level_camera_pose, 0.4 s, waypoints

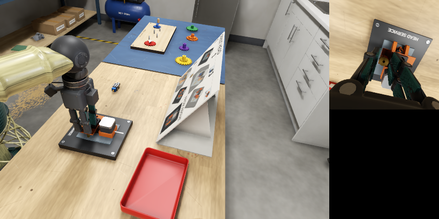R -203 485 474, 0 100 0, 20 0 98, 28. Camera 573, 5 65 76, 100 -8 0
R449621369500600500520500598028

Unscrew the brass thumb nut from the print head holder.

R449622369
